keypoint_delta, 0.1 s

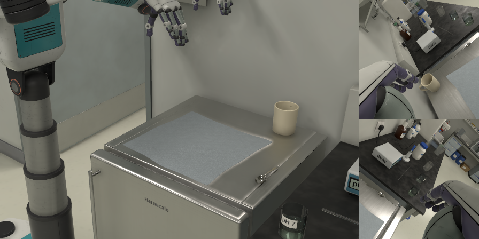R -28 358 1203, 0 100 0, 80 0 -60, 93, tips 15 -10 122, 21 103 119, 4 105 123, -13 105 119, -28 101 98. L 106 376 1573, 0 100 0, -80 0 60, 93, tips 15 10 122, 21 -103 119, 4 -105 123, -13 -106 119, -28 -102 98. Camera 758, 1 45 89, 100 -1 0

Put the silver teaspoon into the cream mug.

R500500500 L500500500m500501500
